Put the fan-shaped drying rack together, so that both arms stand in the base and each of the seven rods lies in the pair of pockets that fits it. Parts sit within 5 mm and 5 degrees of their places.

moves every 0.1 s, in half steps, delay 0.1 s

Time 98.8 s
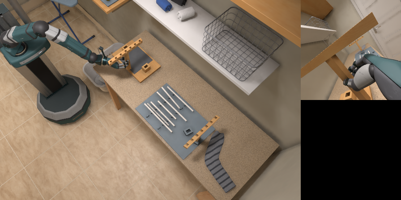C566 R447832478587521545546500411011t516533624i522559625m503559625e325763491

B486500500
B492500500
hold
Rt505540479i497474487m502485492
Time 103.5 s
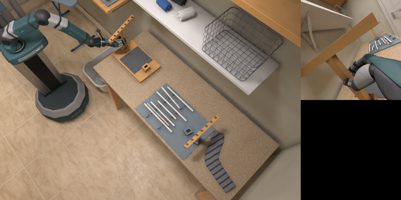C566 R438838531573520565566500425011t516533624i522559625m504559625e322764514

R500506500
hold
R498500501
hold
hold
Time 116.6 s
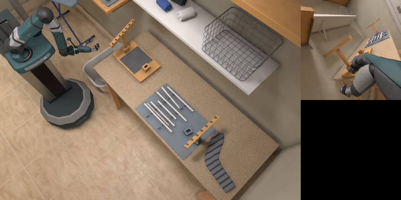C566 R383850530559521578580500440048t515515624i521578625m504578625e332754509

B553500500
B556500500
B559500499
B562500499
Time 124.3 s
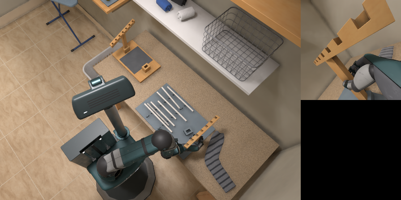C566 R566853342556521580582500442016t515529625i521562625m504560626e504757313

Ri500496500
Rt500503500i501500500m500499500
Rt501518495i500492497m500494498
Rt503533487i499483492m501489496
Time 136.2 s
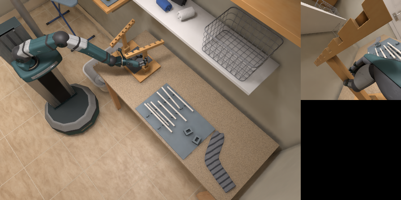C566 R480836484577519561562500422011t515532624i520558625m503558625e357768473

R499502503
R499504503
R498506501
R498506501
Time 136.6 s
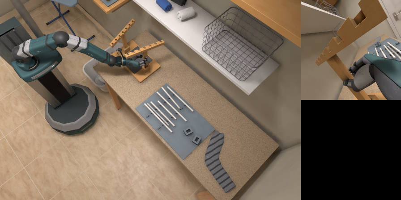C566 R480836485577519561563500422011t515532624i520558625m503558625e358768473

R498506501
R498506501
R500506500
R500508500
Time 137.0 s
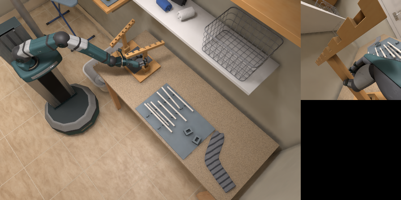C566 R479837485577519561563500422011t516532624i520558625m503558624e358769473

R500510500
R500510500
hold
Rt503537482
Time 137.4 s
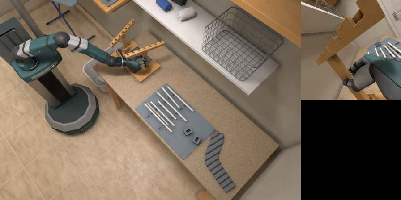C566 R480838485577519561563499422011t516532624i520558625m503558624e358770473

hold
R499510503
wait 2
R501506502
R501502502
R499498503
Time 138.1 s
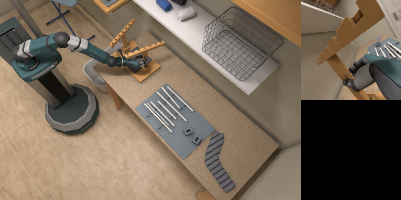C566 R480837485577519561563499422011t516532624i520558625m503558624e358770473

R498496501
R498494501
R499492498
hold
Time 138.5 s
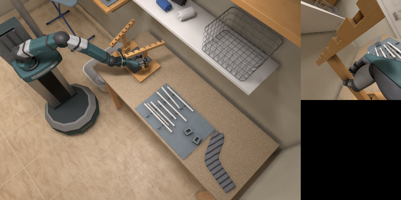C566 R479837485576519562563500422011t515532624i520558625m503558624e358769473

hold
R498496501
hold
hold
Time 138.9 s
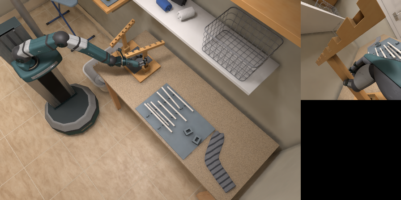C566 R479836485576519561563500422011t515532624i520558625m503558624e357768473

R500500500
hold
hold
B501500500
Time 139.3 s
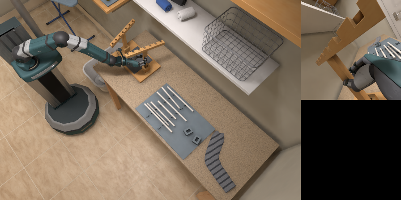C566 R479836485576519561563500422011t515532624i520558625m503558624e357768473

B509500500
Rt503537482m501486493 B522500500
B532500500
B530500500
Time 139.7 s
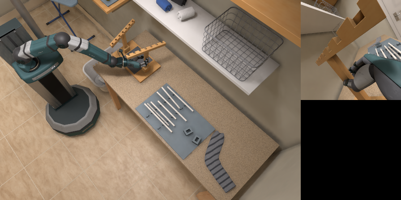C566 R483836481577519561563500422011t515532624i520558625m503558624e360768470

B517500500
hold
hold
hold
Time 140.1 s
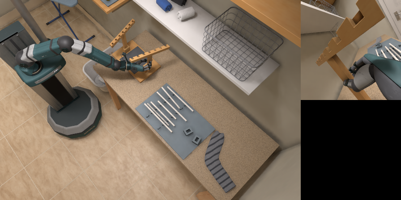C566 R487836476576519562563500422011t515532624i520558625m502558624e366768464

hold
hold
hold
hold
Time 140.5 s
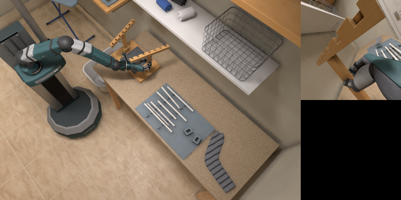C566 R487836476576519561563500422011t515532624i520558625m502558624e365768464

hold
R493496505499498496500
R485494512496498495500
R480494520495496493500
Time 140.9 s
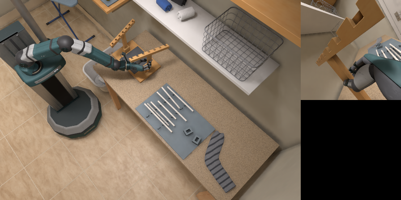C566 R486836477576519562563498422011t515532624i520558625m502558624e365768465

R476496526498496494500
R474500529499496496500
R478502527499496498500
R484504521
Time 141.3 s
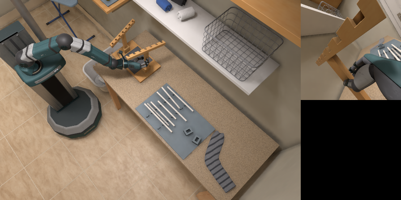C566 R482836482575518564565495424011t514532624i520558625m502558624e364766466

R489502515500498500500
hold
hold
R500500500
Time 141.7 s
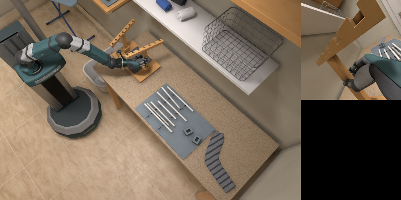C566 R480836484574518565566494425011t514532624i520558625m502558624e364765468

hold
Rt502537482i500474487m503487494
hold
hold
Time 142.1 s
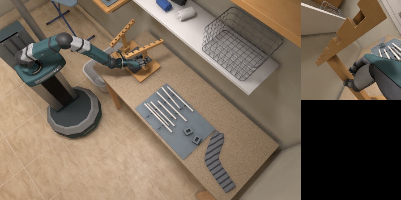C566 R480836484574518565566495425011t514532624i520558625m504558625e364765468

R500500500i499475487m500485492
R500502500
R500504500t509536483i499477488m500482491
R500504500i498479489
